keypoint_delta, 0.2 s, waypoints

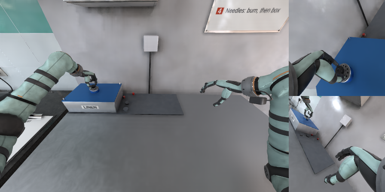R 279 258 328, -25 94 21, -39 -30 87, 62, tips 13 2 105, 18 77 105, 3 77 105. L -315 306 508, 0 100 0, -28 0 -96, 18, tips 13 -19 104, 12 -62 105, 5 -38 56. Base. Head 1 27. Camera 446, 0 61 79, 100 0 0

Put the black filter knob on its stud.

R500500500502501496499499504t500500499m500501500 L500499500505501517496501482t500486498i502515498m500500501 B500499500 E501500
